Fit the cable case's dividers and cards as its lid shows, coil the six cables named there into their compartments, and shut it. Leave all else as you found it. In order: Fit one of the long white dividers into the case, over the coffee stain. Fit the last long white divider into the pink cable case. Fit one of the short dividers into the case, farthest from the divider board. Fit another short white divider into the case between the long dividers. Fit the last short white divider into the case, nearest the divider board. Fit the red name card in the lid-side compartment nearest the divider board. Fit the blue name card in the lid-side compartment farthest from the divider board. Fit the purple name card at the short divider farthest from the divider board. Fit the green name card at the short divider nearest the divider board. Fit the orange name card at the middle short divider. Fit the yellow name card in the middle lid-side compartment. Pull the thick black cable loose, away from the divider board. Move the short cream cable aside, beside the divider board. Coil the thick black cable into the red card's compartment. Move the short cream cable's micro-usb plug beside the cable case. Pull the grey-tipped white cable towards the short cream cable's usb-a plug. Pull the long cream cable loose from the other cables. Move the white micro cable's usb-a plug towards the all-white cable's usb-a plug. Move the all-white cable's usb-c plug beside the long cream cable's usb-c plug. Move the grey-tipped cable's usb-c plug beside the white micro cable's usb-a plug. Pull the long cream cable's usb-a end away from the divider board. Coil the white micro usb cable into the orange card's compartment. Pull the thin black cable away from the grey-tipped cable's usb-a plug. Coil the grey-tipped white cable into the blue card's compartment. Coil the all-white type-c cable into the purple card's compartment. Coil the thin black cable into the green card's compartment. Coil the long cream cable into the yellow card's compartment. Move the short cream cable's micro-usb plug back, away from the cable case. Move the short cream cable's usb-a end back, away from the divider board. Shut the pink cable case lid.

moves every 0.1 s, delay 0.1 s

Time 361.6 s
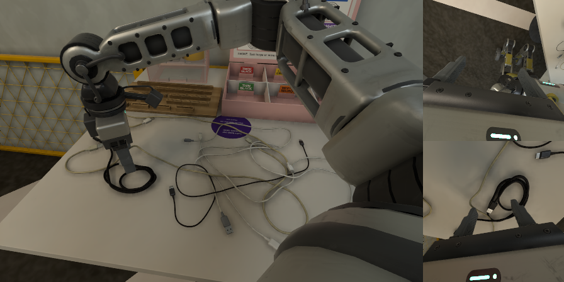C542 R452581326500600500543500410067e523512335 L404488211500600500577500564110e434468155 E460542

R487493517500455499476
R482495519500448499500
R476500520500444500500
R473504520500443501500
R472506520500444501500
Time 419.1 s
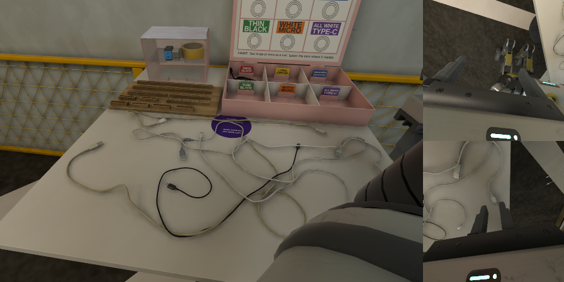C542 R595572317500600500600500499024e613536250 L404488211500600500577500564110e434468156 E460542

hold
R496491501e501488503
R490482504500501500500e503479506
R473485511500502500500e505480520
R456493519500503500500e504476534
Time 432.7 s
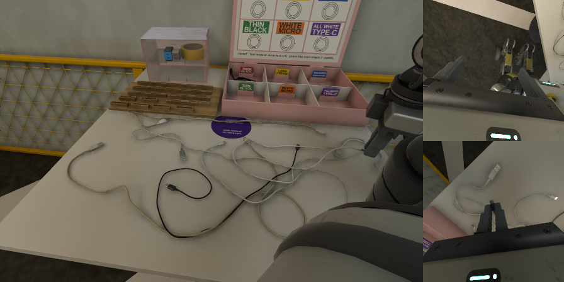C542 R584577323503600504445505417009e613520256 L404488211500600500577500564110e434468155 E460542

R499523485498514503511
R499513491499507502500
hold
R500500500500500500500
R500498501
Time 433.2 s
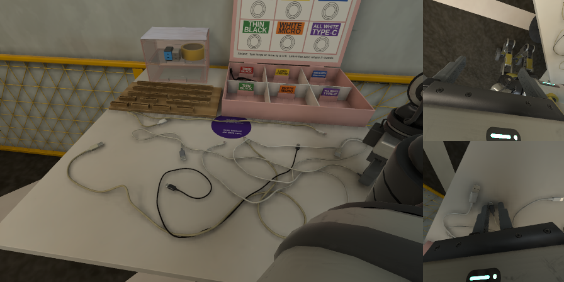C542 R584587316500600500427500431020e613522251 L404488211500600500577500564110e434468155 E460542

R500490501
R500481500
R500474499
R500471500e499496499
R500475500e499497501
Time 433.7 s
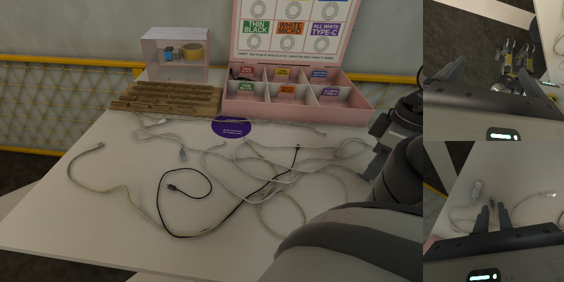C542 R584580316500600500427500431020e612520250 L404488211500600500577500564110e434468156 E460542

R500482500e499498502
R500491500
hold
hold
R499488501500499500500
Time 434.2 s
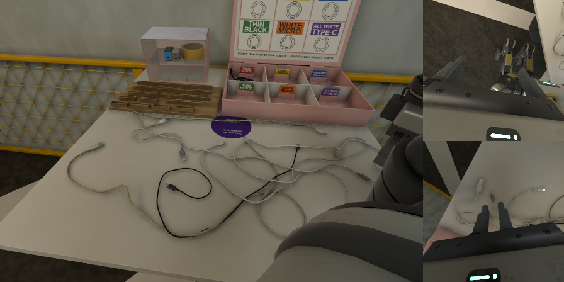C542 R584572316500600500427500431020e612519250 L404488211500600500577500564110e434468156 E460542

R494476503500495499500
R479478510501480499500
R463487519501465499500e505502542
R454493524501456498500e503504557
R451495524502454498500e499506560
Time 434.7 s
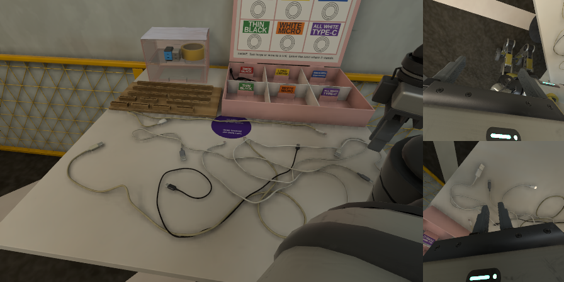C542 R575564321501600501449501414020e613517260 L404488211500600500577500564110e434468156 E460542

R450495524502454499500e493506562
R450495523502454499500e487509563
R449497521502454499500e481511562
R448498517501454499500
R447499513500454499500
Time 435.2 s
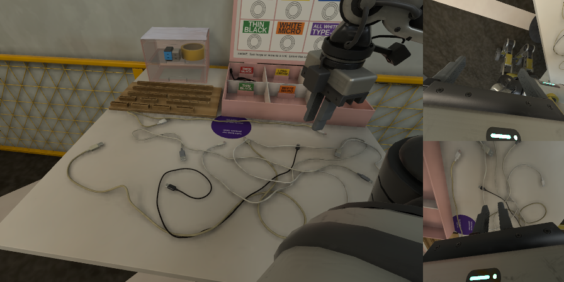C542 R549561333501600505531505405020e608521293 L404488211500600500577500564110e434468155 E460542

R446501509500453499500
R446502506499453499500
R445502504499454499500
R444503504499454499500
R444503504499454499500e448512535
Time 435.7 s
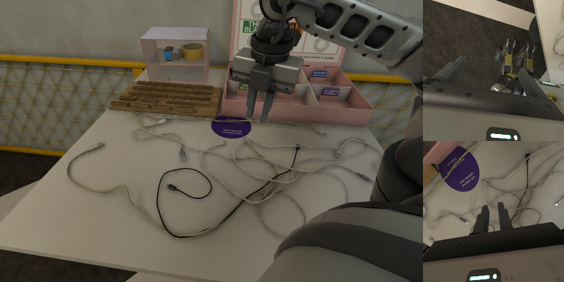C542 R520562338499600504592502461020e588530322 L404488211500600500577500564110e434468155 E460542

R445502503499453499500e449502528
R445502503499453499500e449491523
R444503504499454499500e450486518 Le499502501
R443502505499454500508e449487514 Le499501501
R442502505499453500500e447490509
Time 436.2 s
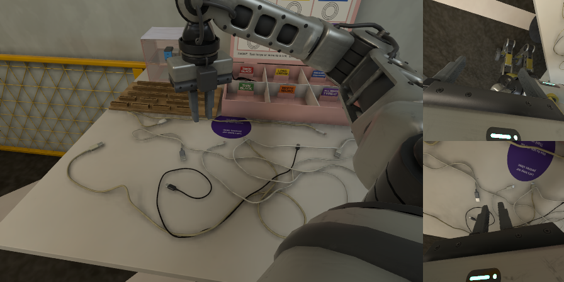C542 R491563340500600500590500544020e560530336 L404488211500600500577500564110e434468155 E460542

R441504505500453500500e444490505
R440504505500453501500e445489500
R439504505500454501500 Le500499499
R438505505500454501500
R438505505500454501500
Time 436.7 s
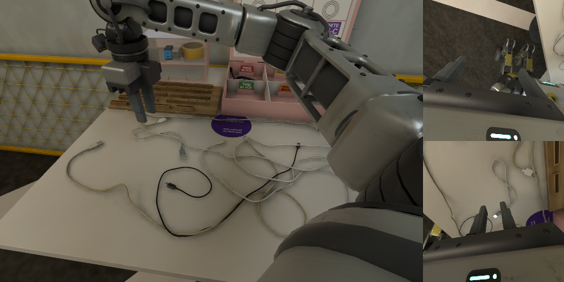C542 R459564342501600499525500597028e530523338 L404487211500600500577500564110e434468156 E460542

R441506505500455501500
R444505505500457501500
R455515505500466501500
R468527504500476501500
R484532503500487501500
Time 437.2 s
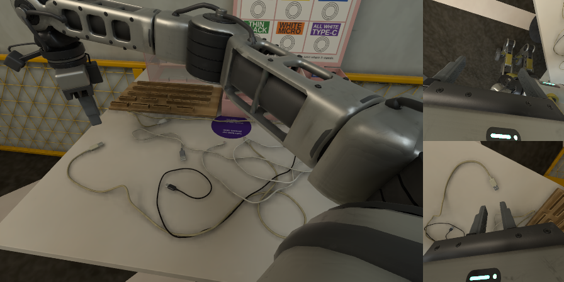C542 R430569345501600499451501587028e498523326 L404488211500600500577500564110e434468156 E460542

R494528502
R499518501
hold
hold
hold
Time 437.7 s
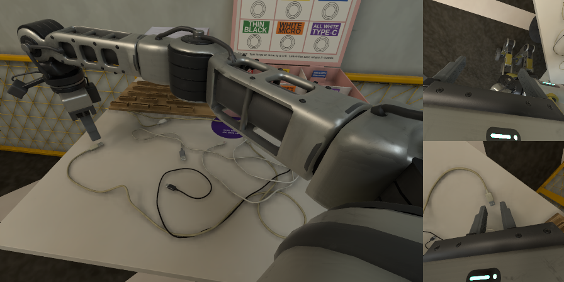C542 R426580345501600499441501581028e494528323 L404488211500600500577500564110e434468155 E460542

R498506497501496501500
R496513493501493501500
R496515492500493500500
R496513493500494500500
R498512496
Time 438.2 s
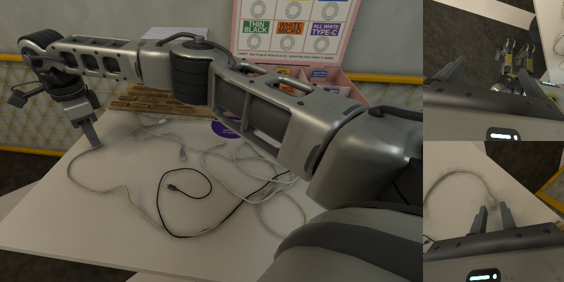C542 R424584343500600500435500576028e494531323 L404488211500600500577500564110e434468155 E460542

R499511499
R500506500
R500502500500500500472
hold
hold
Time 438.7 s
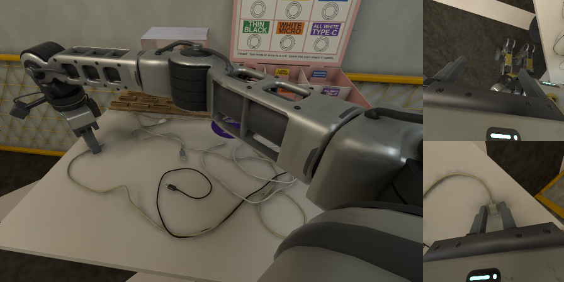C542 R424588342500600500433500574019e494533323 L404488211500600500577500564110e434468155 E460542

hold
R500498500
R500486500
R500472498500499501500
R496462490501499503500
R492457481502498505500
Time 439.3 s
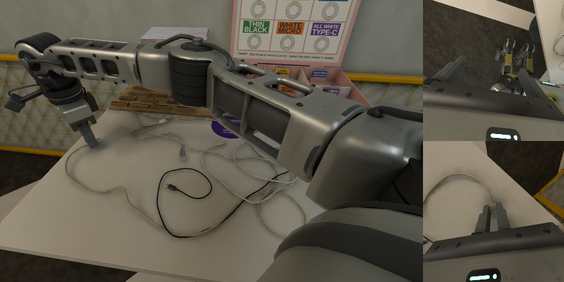C542 R424583342499600501432499574014e494530323 L404488211500600500577500564110e434468155 E460542

R488454472504497506500
R485453467504497507500
R482455462503498509500
R481457460502498509500
R480458459502499509500
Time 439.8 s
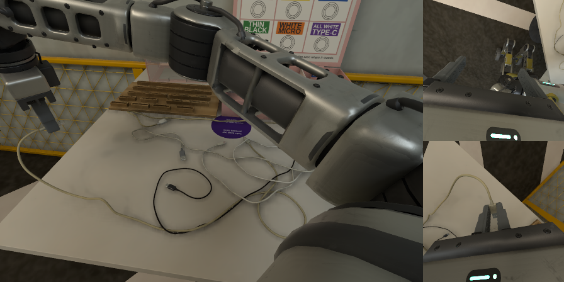C542 R417559327487599506430486570014e495519323 L404488211500600500577500564110e434468155 E460542

R479459457501499509500
R478461457501500510500
R478466457500501509500
R479486457498504506500
R482511461496507502500
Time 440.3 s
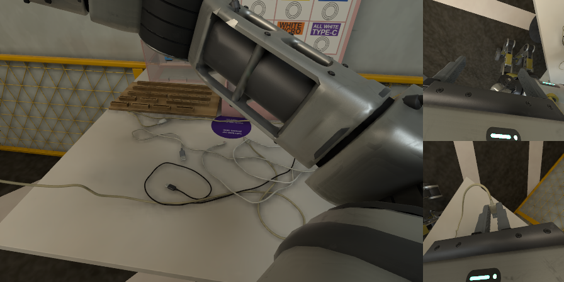C542 R406538304471595509433473570014e489508315 L404488211500600500577500564110e434468155 E460542

R494536476494513496500
R508551493493518491500
R521556506492521489500
R530553513493522488500e509530518
R538548515494525489500
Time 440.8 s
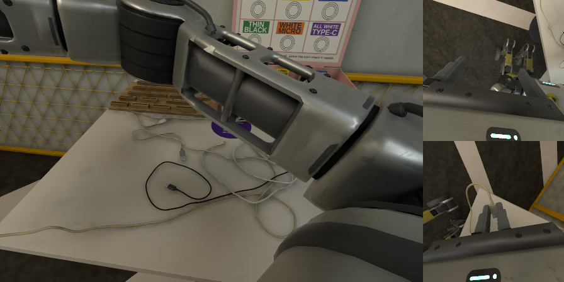C542 R406556294480598505452486587014e484516312 L404488211500600500577500564110e434468155 E460542

R542544514495526491500
R541538510496524494500
R538532506497521495500
R536528502498517496500
R535526500499515497500
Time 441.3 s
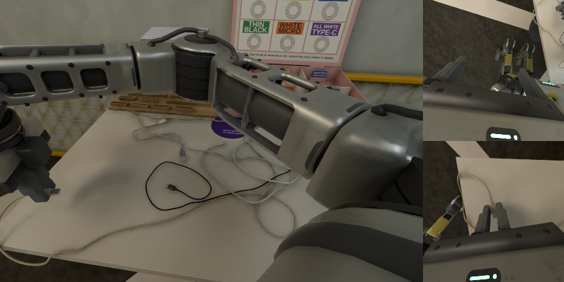C542 R426578300496600501492498600014e496529325 L404488211500600500577500564110e434468155 E460542

R530522499499512498500
R522516499499509498514
R512508499
hold
R500500500500500500500
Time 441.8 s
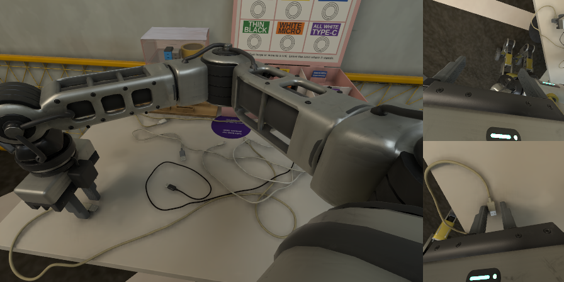C542 R440588300500600500511500599028e505535330 L404488211500600500577500564110e434468155 E460542

R499499500
R500491500
R500481500
R500473500
R500470500
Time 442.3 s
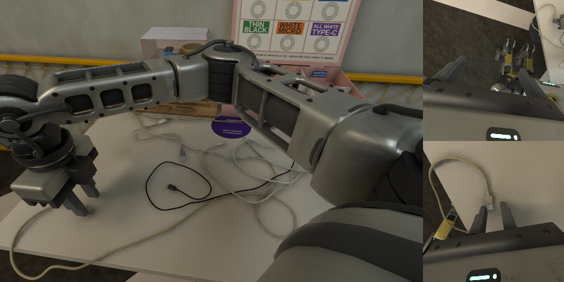C542 R440584300499600500511500599028e505533330 L404488211500600500577500564110e434468155 E460542

R500474500
R500482500
R500491500
hold
hold
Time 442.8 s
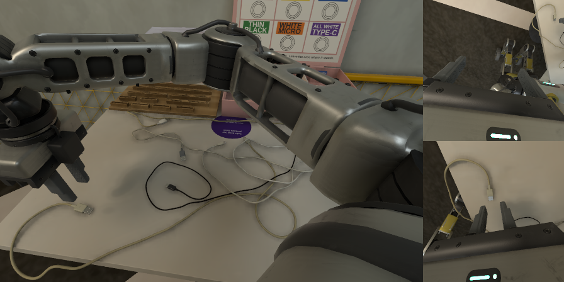C542 R440573300500600500511500599028e505527330 L404488211500600500577500564110e434468155 E460542

hold
R512498490500492500492
R526495479500482500500
R539491469501473500500
R544492465501469500500
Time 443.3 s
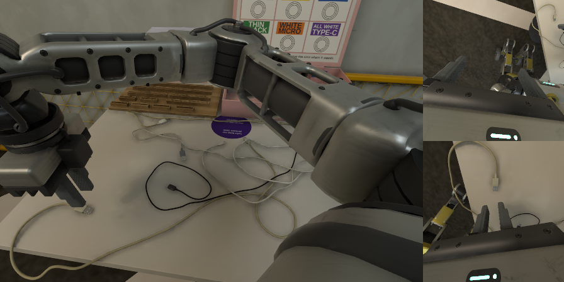C542 R447571294499600500494500600020e507527331 L404488211500600500577500564110e434468155 E460542

R539504469500473500500
R529517477499480499500
R516526488500489499500
R505526496
R501517500
